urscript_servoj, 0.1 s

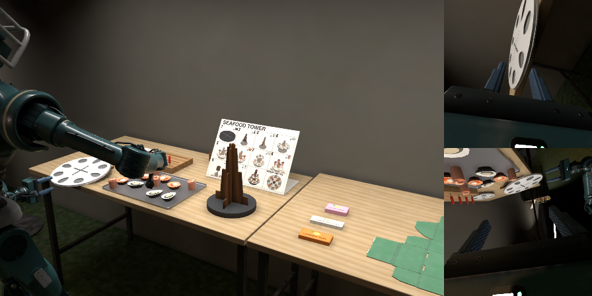R joints 42 65 -67 96 -34 39 -93, 468 -192 945, 29 88 -37, -95 31 0, 110. L joints 29 48 -106 78 -73 -79 60, 421 310 766, 100 -2 0, 0 0 -100, 45. Torso joints 453. Base. Camera -649 -1306 1543, 80 50 -32, 53 -85 0
servoj([0.7392, 1.1341, -1.1634, 1.6719, -0.5893, 0.6854, -1.6188]) # right
rq_move(0) # right
servoj([0.5141, 0.8297, -1.8496, 1.3685, -1.2792, -1.3843, 1.0531]) # left
rq_move(151) # left
set_torso([0.453])
set_base([0.000, 0.000, 0.0000])

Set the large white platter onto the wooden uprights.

servoj([0.5203, 0.8240, -1.8413, 1.3556, -1.2696, -1.3730, 1.0564]) # left
rq_move(108) # left
set_base([0.000, 0.000, -0.0001])
